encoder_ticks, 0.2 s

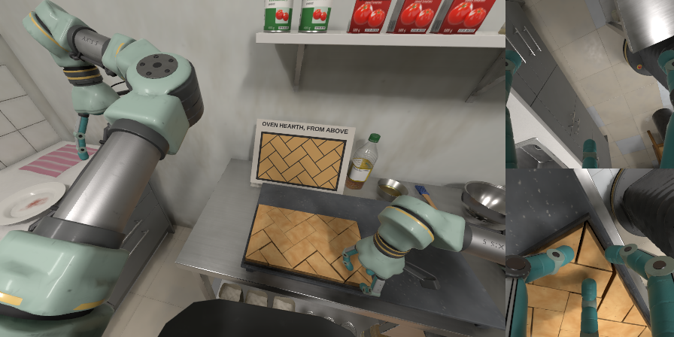R joints 70 57 -79 135 -140 114 103, 350 -247 109, 0 0 -100, -43 90 0, 39, tips 0 -27 147, 23 13 147, -25 14 147. L joints 112 -10 84 80 -64 -129 62, 485 434 379, 0 0 -100, 0 -100 0, 142, tips 0 82 147, 71 -41 147, -71 -41 147. Torso joints 484. Base. Camera 112 11 631, 77 11 -63, 14 -99 0
2845,2700,1146,3584,457,3348,3223,39,0,-27,147,23,13,147,-25,14,147,3319,1937,3003,2963,1325,583,2756,142,0,82,147,71,-41,147,-71,-41,147,484,0,0,2048

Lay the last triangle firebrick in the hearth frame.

2868,2704,1159,3597,475,3367,3220,38,0,-27,147,23,13,147,-24,13,147,3319,1936,3002,2964,1325,583,2755,142,0,82,147,71,-41,147,-71,-41,147,484,0,0,2048
